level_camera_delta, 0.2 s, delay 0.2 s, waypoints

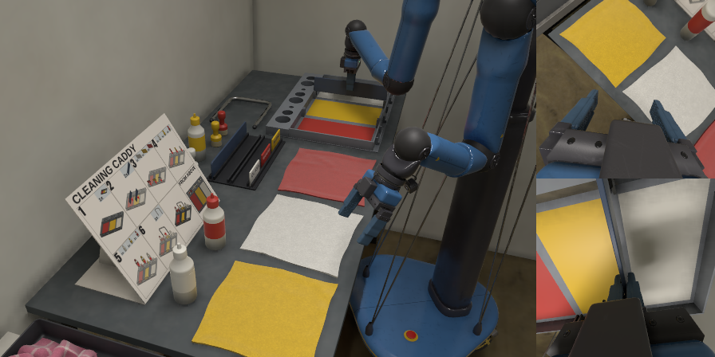R 324 813 1856, 0 100 -1, 32 1 95, 10. L 197 729 893, -48 86 -14, -28 0 96, 94. Base. Camera 1708, 0 56 83, 100 0 0

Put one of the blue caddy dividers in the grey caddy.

R500509501500500500490 L500500500500500500500 B500499500
